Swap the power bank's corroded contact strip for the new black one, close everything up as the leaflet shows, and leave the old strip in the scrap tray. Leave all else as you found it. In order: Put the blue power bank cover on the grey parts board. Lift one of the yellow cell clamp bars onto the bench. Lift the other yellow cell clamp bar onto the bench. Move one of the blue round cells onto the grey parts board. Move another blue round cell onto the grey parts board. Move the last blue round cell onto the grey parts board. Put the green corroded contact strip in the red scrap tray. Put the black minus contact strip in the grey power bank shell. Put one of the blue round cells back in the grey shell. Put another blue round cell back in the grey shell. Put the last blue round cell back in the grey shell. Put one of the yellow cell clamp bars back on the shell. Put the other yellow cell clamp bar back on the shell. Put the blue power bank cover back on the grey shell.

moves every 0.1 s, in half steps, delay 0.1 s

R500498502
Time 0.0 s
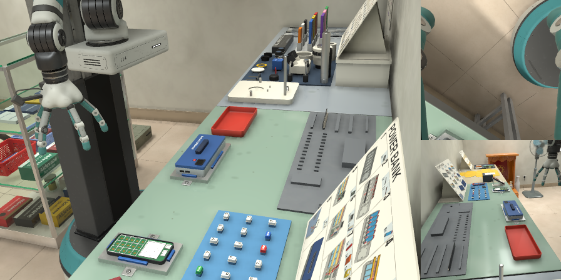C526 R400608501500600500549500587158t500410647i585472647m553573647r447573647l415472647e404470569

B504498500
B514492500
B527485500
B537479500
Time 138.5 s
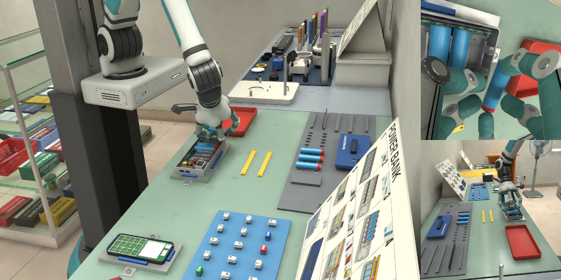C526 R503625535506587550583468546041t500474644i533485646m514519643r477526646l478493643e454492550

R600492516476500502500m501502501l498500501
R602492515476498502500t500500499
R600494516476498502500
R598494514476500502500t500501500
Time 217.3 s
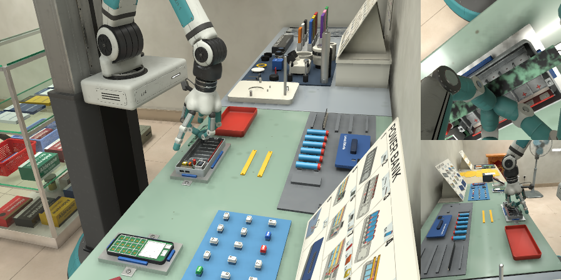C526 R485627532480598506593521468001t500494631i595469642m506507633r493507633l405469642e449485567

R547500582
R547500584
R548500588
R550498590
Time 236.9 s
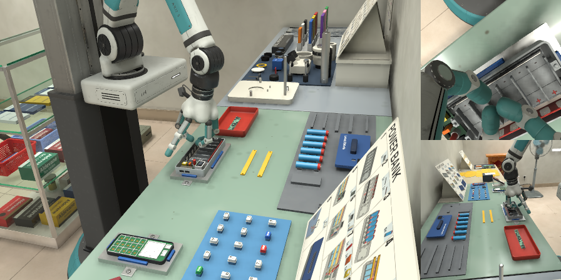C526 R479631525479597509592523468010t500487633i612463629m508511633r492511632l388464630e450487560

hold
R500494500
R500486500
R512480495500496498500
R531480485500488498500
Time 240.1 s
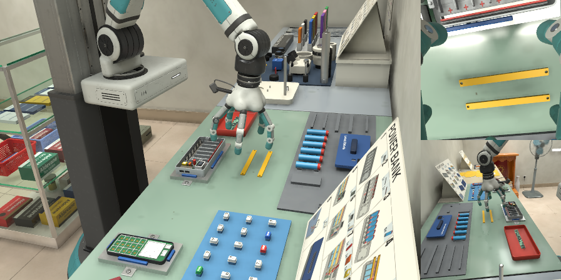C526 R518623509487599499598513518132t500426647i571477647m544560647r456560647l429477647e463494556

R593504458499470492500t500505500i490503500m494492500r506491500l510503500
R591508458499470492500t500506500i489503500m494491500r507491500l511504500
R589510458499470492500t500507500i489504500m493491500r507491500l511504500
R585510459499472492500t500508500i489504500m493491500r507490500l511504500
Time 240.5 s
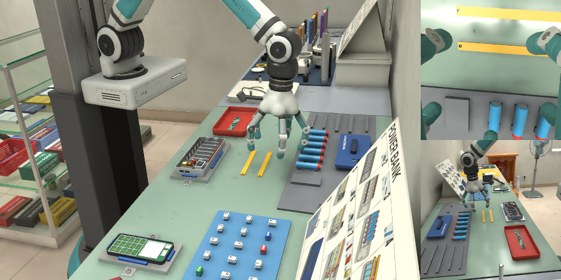C526 R539624500492600497591508540111t500433647i559481646m537551647r464550646l441481647e474504550

R575512464499476492500t500508500i489504500m493491500r507490500l511504500
R560514471498480494500t500508500i488504500m493490500r507490500l511504500
R537522481498484494500t500508500i489503500m493490500r507490500l511504500
R515526489499488494500t500509500i494502500m494491500r503496500l506502500
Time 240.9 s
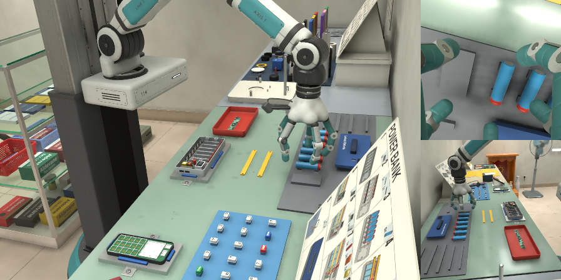C526 R553629493497600496583505555084t500444647i545486647m528539647r473537647l455486647e482514546

R503516494t500510500i495501500m497496500r503496500l505501500
R500504498t500510500i496501500m498497500l504501500
Rt500504500i499500500r501499500l502500500
Rt500508498i487504496m491488496r509489496l514504496
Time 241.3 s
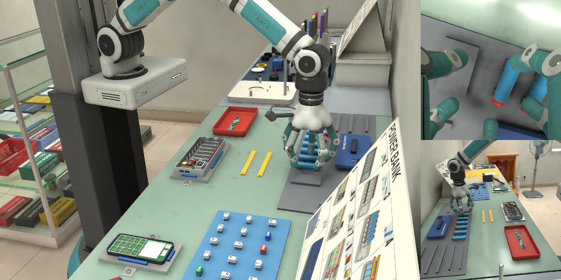C526 R554631493498600496582504556072t500453647i541486647m525535647r475535647l459487647e482516545

Rt500502500i499501500m499499500r501499500l501500500
Rt500504500m501501500
Rt500508498i492503498m496494498r504494498l507503498
Rt500502501i502499501m502503501r498502501l497499501
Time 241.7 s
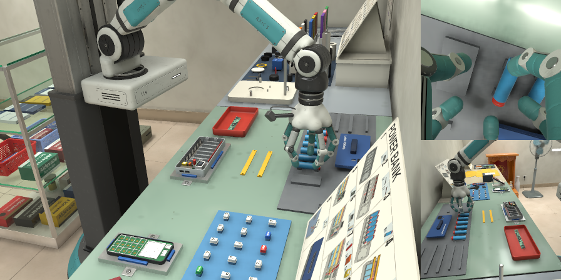C526 R554631493498600495583504556059t500461645i535489645m521529645r479530645l465489645e482515545

Rt500500501
hold
hold
R498510504m501501500l499500500
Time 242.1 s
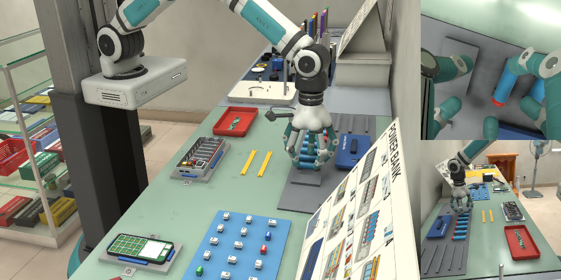C526 R554631493498600495583504556066t500459647i539487647m524534647r476533647l460487647e482515545

R499520506
R500520504i501500500
R500510502t500503500i498501500m499498500r501498500l502501500
R498504502t500506500i495502500m497495500r503495500l505502500
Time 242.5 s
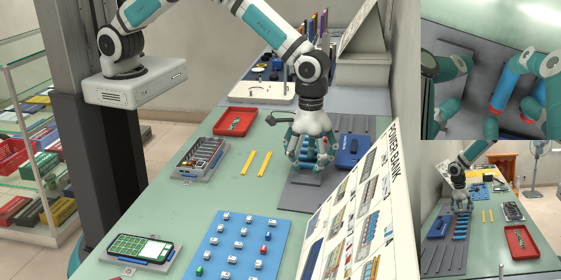C526 R554635494498600496583504556067t500459647i539487647m525534647r476533647l460487647e484517545

R498500502t500509500i491503500m495492500r505493500l509503500
R498498502t500510500i499500500m493491500r507491500l511503500
R498500502t500506500i501500500m496496500r501500500l505502500
R498502502t500505500m496495500l505502500
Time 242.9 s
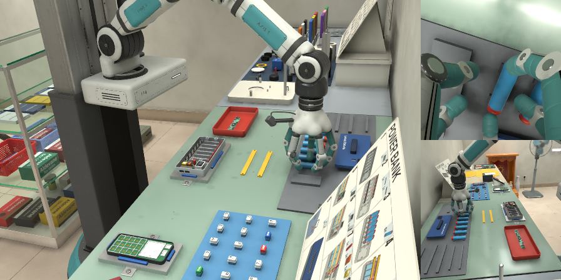C526 R554635494499600495583504556049t500470647i538487647m519526647r478529648l470490647e484517545

R498502504t500502499i494503499m498497499r505495498l503501499
Rt500505498i488505497m496494497r508490497l508502497
R498500502r508491497l506502497
R496500502i490505497
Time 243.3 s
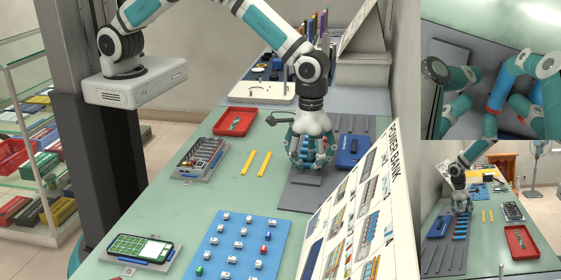C526 R554635495499600495583504556041t500475645i535487647m515520644r478527647l476492644e484517545

R496498502t500501499
R496494502
R498488500i491505497r509493497
R498482500t500501499i490506496m499498499r509492495l502500499
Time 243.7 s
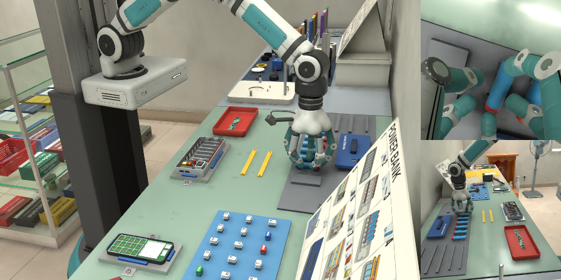C526 R554634495498600495583504556040t500475644i534487647m514520644r478527647l477493644e483516545

R498478500t500502499i489506496m498497498r510491495l503501499
R498484500t500503499i487506495m497496498r511489494l504501498
Ri486507495m497496498l504501498
Rt500503499i485508494r512488493l504501498
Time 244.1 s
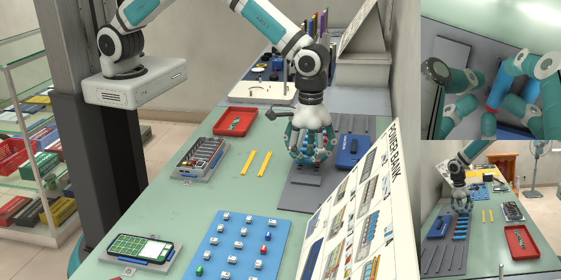C526 R554631495499600495583504556035t500478643i534486647m512516642r478526647l480494642e483515546

Ri484508494m498497499r513487493l504501499
R494494501t500502499l503501499
R480474506498498502500m499499499
R461456509498498504500
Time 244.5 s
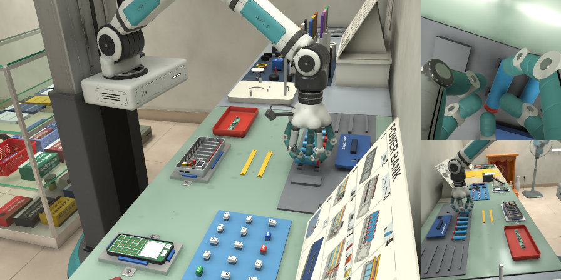C526 R552629495498600495582505557031t500480642i534485647m510514641r477525647l484495641e481513547

R433464516499500506500
R409486518497500506500
R399496521497500506500
R395496521499500508500i484509493
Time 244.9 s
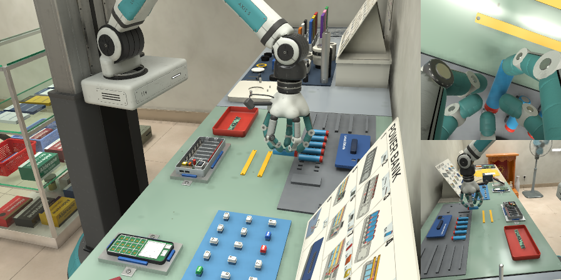C526 R534625499494600493582509557031t500480642i534485647m510513641r477525647l484495641e471502551

R396498523499500508500
R396500523499498508500
R396500523499498508500
R394498523497500508500
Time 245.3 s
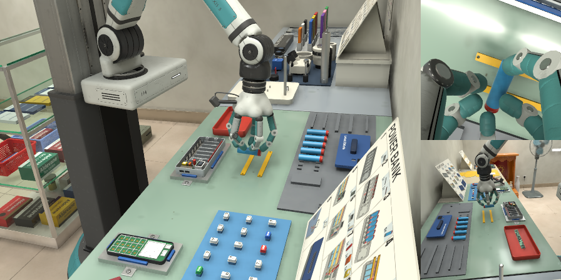C526 R511625504488599491581515557031t500480642i534485647m510514641r477525647l484495641e460493556

R397500521497500506500
R403502518499500506500
R415500515499500508500
R429500514499500506500
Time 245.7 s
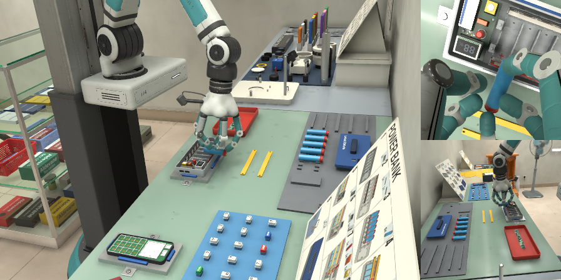C526 R488625508483598489580520557031t500480642i534485647m510514641r477525647l484495641e451487560

R445504511498500504500
R460506507498500504500
R480504504
hold
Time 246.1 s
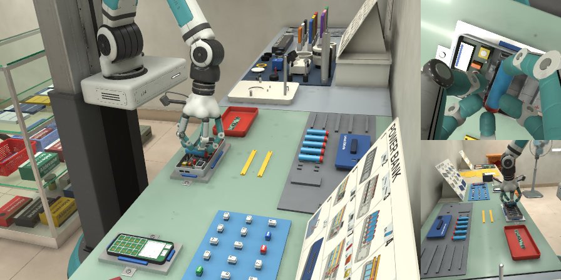C526 R481627510481598488579522557031t500480642i534485647m510514641r477525647l484495641e447486562

hold
R498506500
R498514500
R502512498
